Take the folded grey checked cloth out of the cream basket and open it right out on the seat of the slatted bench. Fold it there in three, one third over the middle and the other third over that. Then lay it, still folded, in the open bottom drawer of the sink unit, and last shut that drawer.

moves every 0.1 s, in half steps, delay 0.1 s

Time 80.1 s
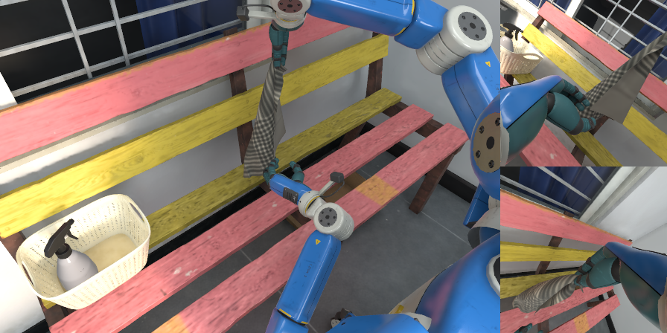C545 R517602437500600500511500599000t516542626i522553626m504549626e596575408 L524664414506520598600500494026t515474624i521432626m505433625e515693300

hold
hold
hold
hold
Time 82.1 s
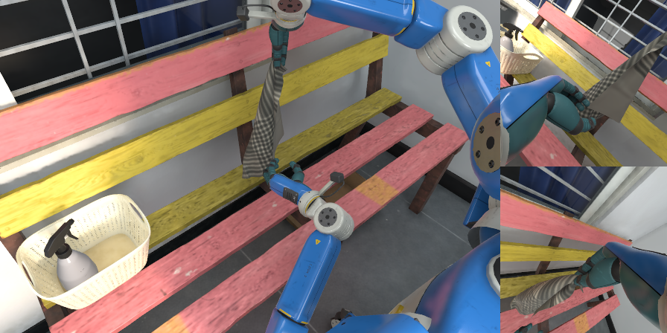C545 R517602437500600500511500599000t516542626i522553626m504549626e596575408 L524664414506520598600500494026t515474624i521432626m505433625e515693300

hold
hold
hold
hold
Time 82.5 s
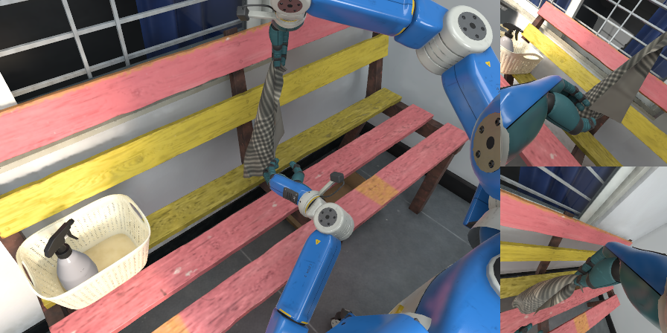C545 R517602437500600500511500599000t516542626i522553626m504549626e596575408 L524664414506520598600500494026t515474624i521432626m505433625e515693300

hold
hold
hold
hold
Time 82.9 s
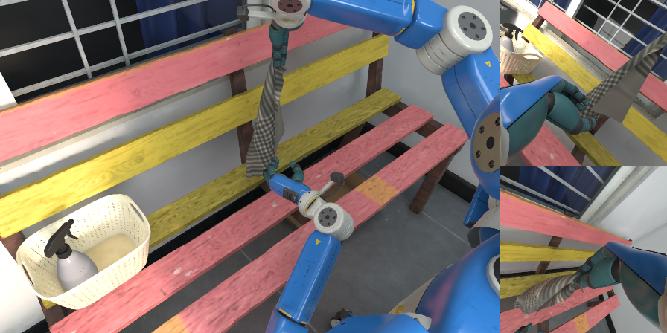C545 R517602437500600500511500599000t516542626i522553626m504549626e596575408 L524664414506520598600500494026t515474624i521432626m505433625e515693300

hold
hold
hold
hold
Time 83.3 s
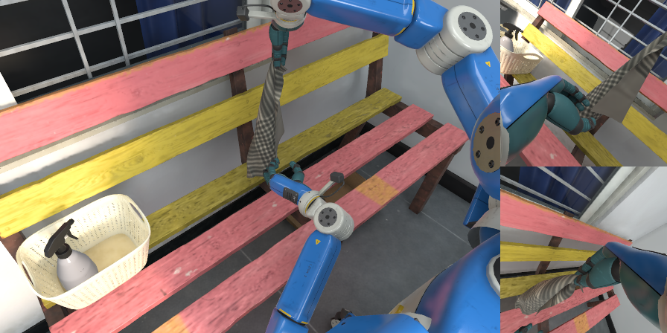C545 R517602437500600500511500599000t516542626i522553626m504549626e596575408 L524664414506520598600500494026t515474624i521432626m505433625e515693300

hold
hold
hold
hold
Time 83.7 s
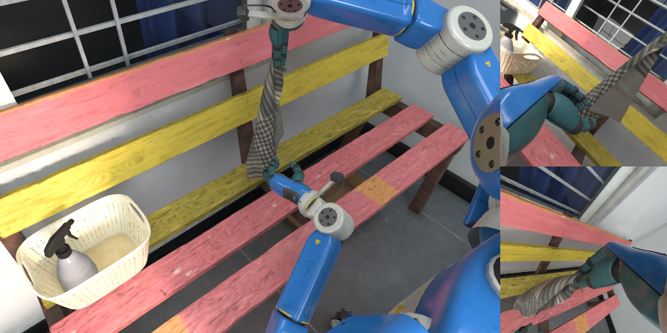C545 R517602437500600500511500599000t516542626i522553626m504549626e596575408 L524664414506520598600500494026t515474624i521432626m505433625e515693300

hold
hold
hold
hold
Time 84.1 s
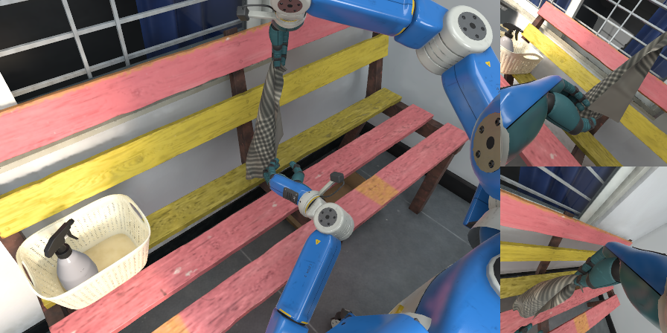C545 R517602437500600500511500599000t516542626i522553626m504549626e596575408 L524664414506520598600500494026t515474624i521432626m505433625e515693300

hold
hold
hold
hold
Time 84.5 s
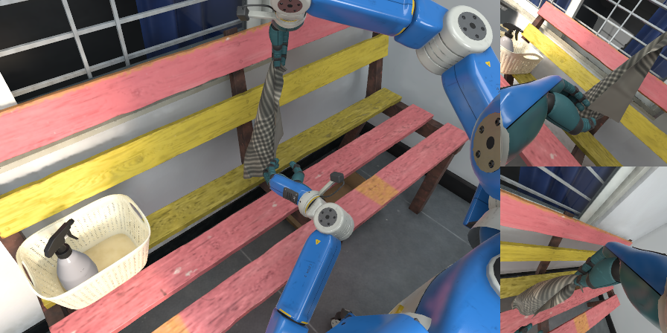C545 R517602437500600500511500599000t516542626i522553626m504549626e596575408 L524664414506520598600500494026t515474624i521432626m505433625e515693300

hold
hold
hold
hold
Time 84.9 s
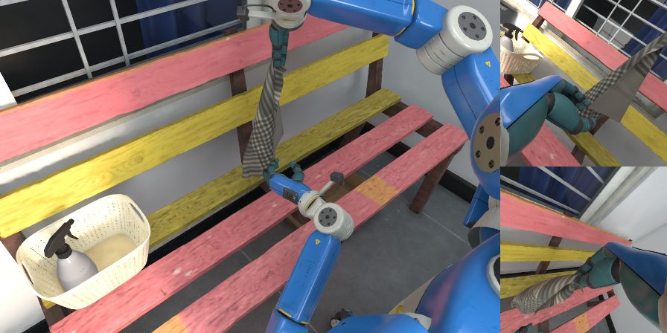C545 R517602437500600500511500599000t516542626i522553626m504549626e596575408 L524664414506520598600500494026t515474624i521432626m505433625e515693300

hold
hold
hold
hold
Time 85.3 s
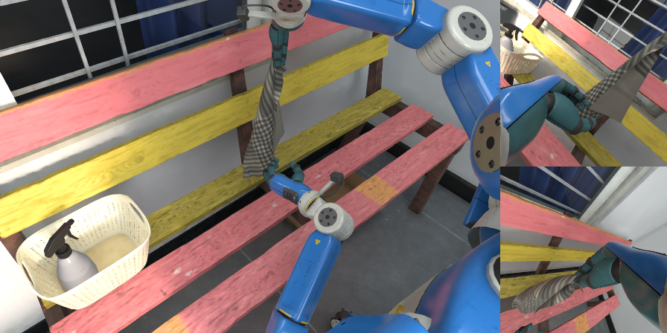C545 R517602437500600500511500599000t516542626i522553626m504549626e596575408 L524664414506520598600500494026t515474624i521432626m505433625e515693300

hold
hold
hold
hold
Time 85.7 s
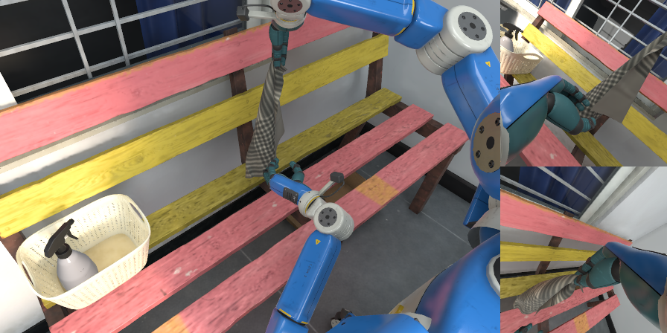C545 R517602437500600500511500599000t516542626i522553626m504549626e596575408 L524664414506520598600500494026t515474624i521432626m505433625e515693300

hold
hold
hold
hold
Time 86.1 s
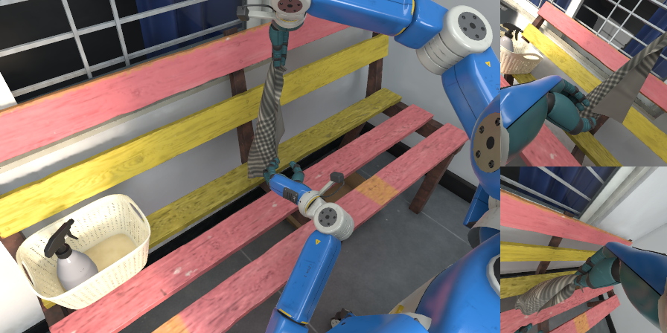C545 R517602437500600500511500599000t516542626i522553626m504549626e596575408 L524664414506520598600500494026t515474624i521432626m505433625e515693300

hold
hold
hold
hold
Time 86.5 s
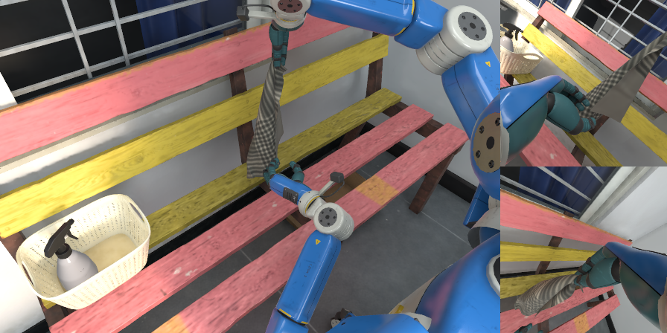C545 R517602437500600500511500599000t516542626i522553626m504549626e596575408 L524664414506520598600500494026t515474624i521432626m505433625e515693300

hold
hold
hold
L489494501
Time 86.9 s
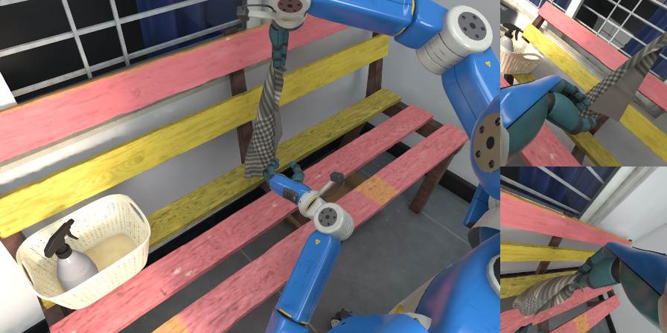C545 R517602437500600500511500599000t516542626i522553626m504549626e596575408 L524664414506520598600500494026t515474624i521432626m505433625e515693300

L480492504
L479492507
L484494508
L492496511
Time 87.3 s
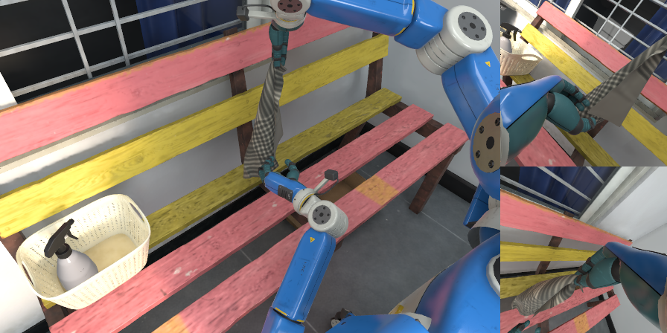C545 R517602437500600500511500599000t516542626i522553626m504549626e596575408 L521663415506520598600500494026t515474624i521432626m505433625e513692301

L498496513
L503496514
L506494515
L508496516
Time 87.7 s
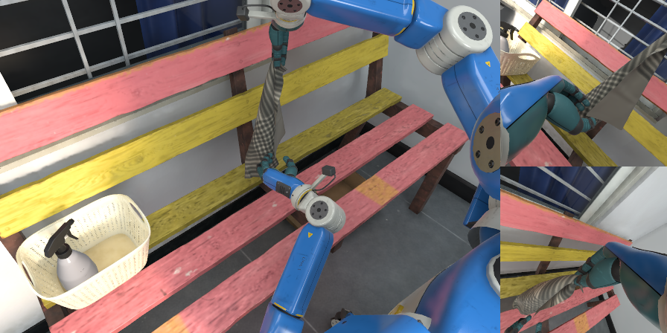C545 R517602437500600500511500599000t516542626i522553626m504549626e596575408 L521662418506520598600500494026t515474624i521432626m505433625e513692303

L507496514e500492518
L509496513
L511496512
L513498511
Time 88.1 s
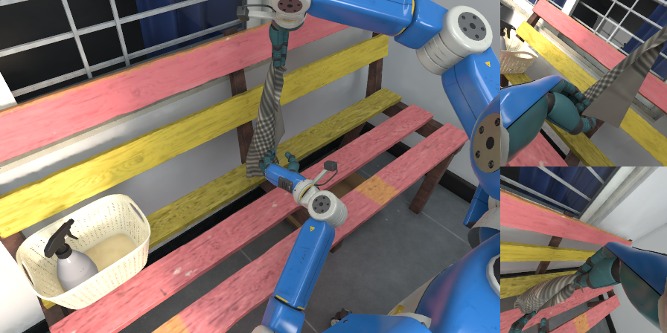C545 R517602437500600500511500599000t516542626i522553626m504549626e596575408 L522662421506520598600500494026t515474624i521432626m505433625e514690306

L510498511
L505498506
L503496501
hold
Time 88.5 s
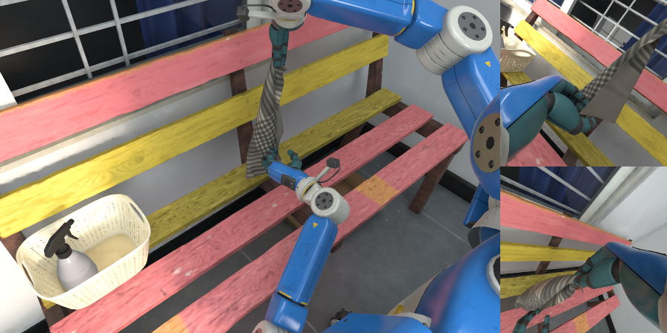C545 R517602438500600500511500599000t516542626i522553626m504549626e596575408 L524662424506520598600500494026t515474624i521432626m505433625e516690308

hold
hold
hold
hold
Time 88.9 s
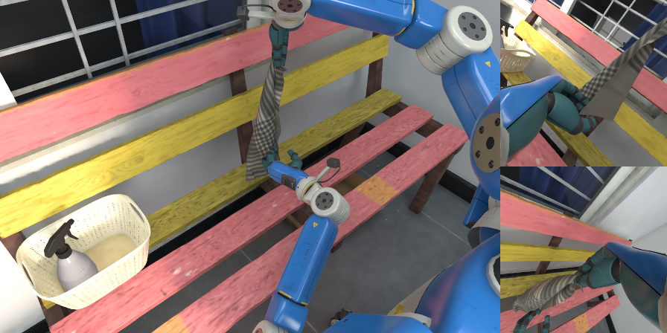C545 R517602437500600500511500599000t516542626i522553626m504549626e596575408 L524662424506520598600500494026t515474624i521432626m505433625e516690308

hold
hold
hold
hold
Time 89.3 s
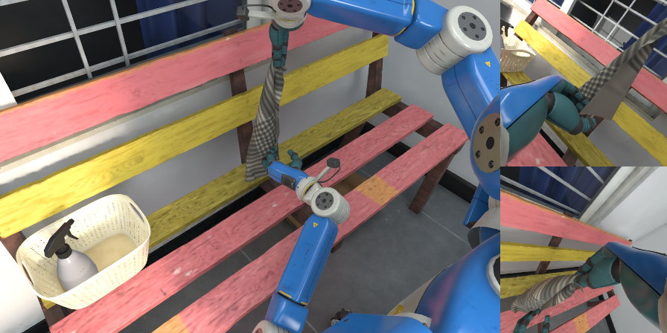C545 R517602437500600500511500599000t516542626i522553626m504549626e596575408 L524662424506520598600500494026t515474624i521432626m505433625e516690308

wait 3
L502498504
L503498510
L505498513498500501500
L504498512
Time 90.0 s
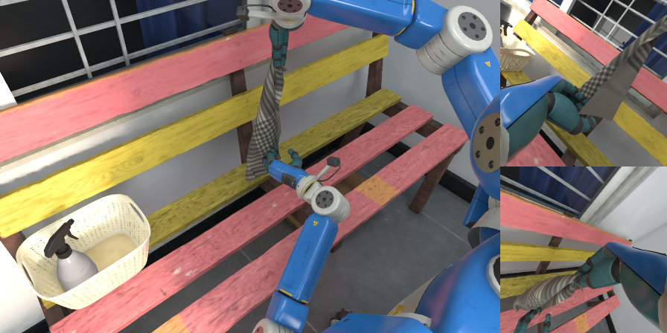C545 R517602437500600500511500599000t516542626i522553626m504549626e596575408 L524662425506520598600500494026t515474624i521432626m505433625e516689309

hold
hold
hold
hold
